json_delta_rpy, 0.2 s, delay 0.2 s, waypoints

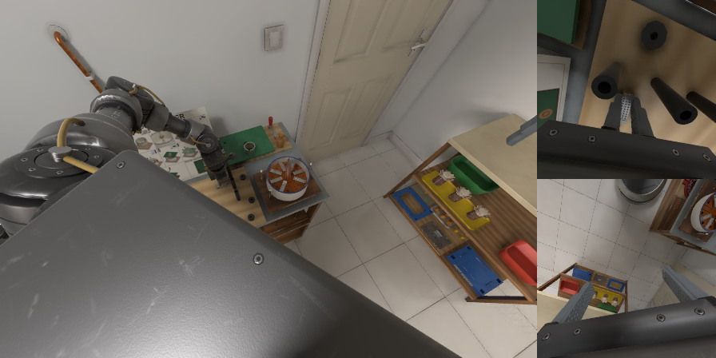R 577 -290 537, 0 0 -100, 0 100 0, 110. L 375 453 27, 0 0 -100, -48 -88 0, 15. Base. Head 32 59. Camera 107 36 814, 43 27 -86, 53 -85 0

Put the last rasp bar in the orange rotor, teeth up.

{"right": {"position": {"x": 0.0, "y": 0.2, "z": 0.2}}, "left": {"position": {"x": 0.1, "y": -0.7, "z": 63.0}, "rotation": {"roll": -0.5, "pitch": -0.7, "yaw": 0.0}, "grip": 0.07}, "base": {"forward": 0.1, "left": 0.1, "turn_left": 0.0}, "head": {"pan": -0.1, "tilt": 0.0}}
